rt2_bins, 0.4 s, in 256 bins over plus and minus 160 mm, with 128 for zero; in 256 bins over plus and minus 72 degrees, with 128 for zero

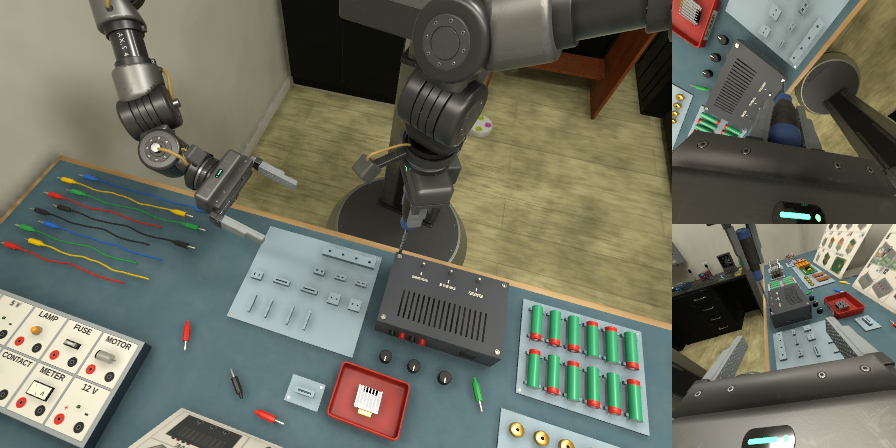R 512 -86 168, -11 96 -25, 99 12 0, 110. L 435 128 222, 0 0 -100, -81 -59 0, 29. Base. Camera 777 200 719, -45 -28 -85, -50 86 -2

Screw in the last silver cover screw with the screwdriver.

0 128 128 128 128 128 128 1 128 127 128 128 128 202 255 128 128 128
